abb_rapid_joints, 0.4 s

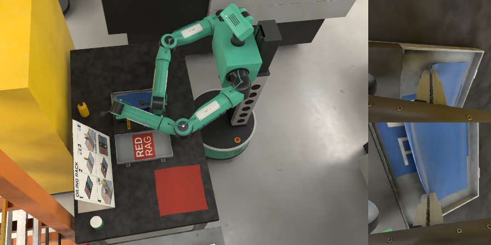R joints 94 -21 -103 57 -85 106 -103, 543 170 33, -1 -45 -89, 0 -89 45, 3. L joints 80 29 -78 60 -77 79 -153, 761 172 31, 0 -45 -89, 0 -89 45, 2. Torso joints 555. Base. Camera 643 1214 1842, -12 -44 -89, -99 16 6
T_ROB_R: MoveAbsJ [93.9,-21.0,-103.5,57.0,-84.6,105.8,-103.3], vmax, fine, tool0;
T_ROB_R: g_MoveTo 2.6;
T_ROB_L: MoveAbsJ [80.4,29.3,-77.5,59.7,-77.5,79.3,-152.5], vmax, fine, tool0;
T_ROB_L: g_MoveTo 2.5;
Set_torso [555.1];
Set_base [0.0,0.0,0.0];

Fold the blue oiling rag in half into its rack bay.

T_ROB_R: MoveAbsJ [93.2,-22.4,-104.3,55.1,-85.1,105.8,-103.7], vmax, fine, tool0;
T_ROB_R: g_MoveTo 5.6;
T_ROB_L: MoveAbsJ [79.4,29.8,-77.0,59.5,-77.0,78.6,-153.9], vmax, fine, tool0;
T_ROB_L: g_MoveTo 4.3;
Set_base [-0.1,0.0,0.0];
